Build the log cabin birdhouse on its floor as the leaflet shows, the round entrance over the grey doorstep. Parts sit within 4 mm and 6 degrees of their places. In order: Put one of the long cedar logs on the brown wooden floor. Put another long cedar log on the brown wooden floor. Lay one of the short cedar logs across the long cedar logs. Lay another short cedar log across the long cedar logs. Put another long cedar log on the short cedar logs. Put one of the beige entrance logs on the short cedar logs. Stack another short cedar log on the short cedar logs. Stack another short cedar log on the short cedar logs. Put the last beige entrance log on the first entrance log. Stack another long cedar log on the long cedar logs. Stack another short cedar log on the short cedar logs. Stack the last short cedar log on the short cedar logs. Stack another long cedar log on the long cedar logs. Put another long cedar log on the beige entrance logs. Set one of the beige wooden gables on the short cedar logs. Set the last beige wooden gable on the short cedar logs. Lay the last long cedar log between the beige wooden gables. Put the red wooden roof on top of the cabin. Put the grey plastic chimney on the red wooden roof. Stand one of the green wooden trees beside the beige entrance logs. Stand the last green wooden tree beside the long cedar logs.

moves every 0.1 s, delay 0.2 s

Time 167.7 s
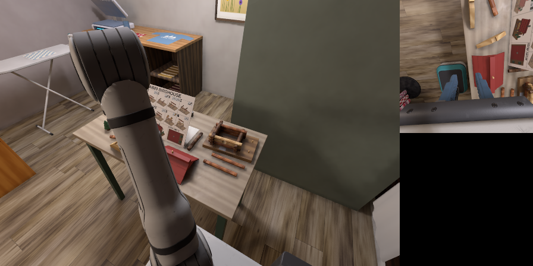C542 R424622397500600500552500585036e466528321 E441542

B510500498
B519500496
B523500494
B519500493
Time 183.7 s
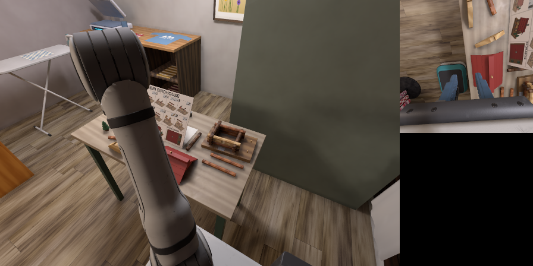C542 R424622397500600500552500585036e466528322 E441542

B508500498
B517500496
B523500494
B521500493
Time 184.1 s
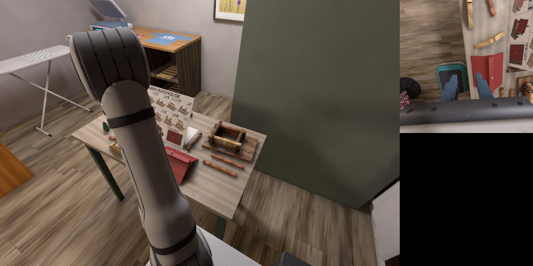C542 R424622397499600501552500585036e466528322 E441542

B512500493
hold
hold
hold
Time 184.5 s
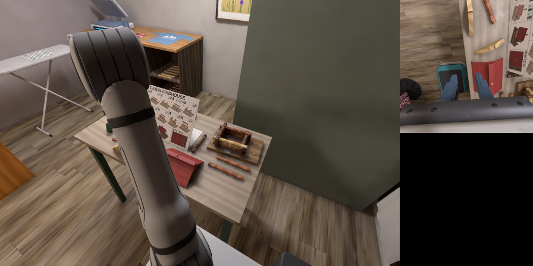C542 R425623397500600500552500585036e467529321 E441542

hold
B502500500
B510500501
B519500501
